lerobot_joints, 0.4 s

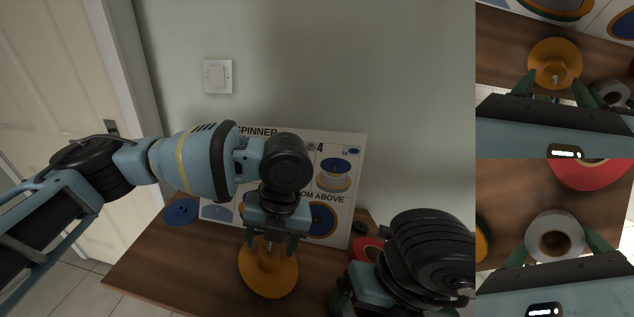R joints 125 49 -90 131 -89 90 -98, 398 -185 22, 0 0 -100, -1 -100 0, 100. L joints 131 14 -85 102 97 -96 88, 449 0 89, 0 0 -100, 0 -100 0, 71. Torso joints 291. Base. Head 13 30. Camera 237 21 417, 84 20 -50, 23 -97 0
{"right_j1.pos": 124.9, "right_j2.pos": 49.4, "right_j3.pos": -89.7, "right_j4.pos": 130.7, "right_j5.pos": -89.2, "right_j6.pos": 90.0, "right_j7.pos": -98.3, "right_grip.pos": 91, "left_j1.pos": 130.6, "left_j2.pos": 14.1, "left_j3.pos": -84.6, "left_j4.pos": 102.1, "left_j5.pos": 97.1, "left_j6.pos": -95.6, "left_j7.pos": 88.3, "left_grip.pos": 64, "t1.pos": 290.6, "forward.pos": 0.0, "left.pos": 0.0, "turn_left.pos": 0.0, "pan.pos": 13.2, "tilt.pos": 29.8}

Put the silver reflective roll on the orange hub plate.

{"right_j1.pos": 128.2, "right_j2.pos": 49.3, "right_j3.pos": -89.2, "right_j4.pos": 131.0, "right_j5.pos": -85.9, "right_j6.pos": 91.1, "right_j7.pos": -97.9, "right_grip.pos": 82, "left_j1.pos": 134.9, "left_j2.pos": 22.6, "left_j3.pos": -81.1, "left_j4.pos": 101.9, "left_j5.pos": 102.3, "left_j6.pos": -100.5, "left_j7.pos": 77.3, "left_grip.pos": 60, "t1.pos": 287.1, "forward.pos": -0.1, "left.pos": -0.2, "turn_left.pos": 0.0, "pan.pos": 13.2, "tilt.pos": 29.8}
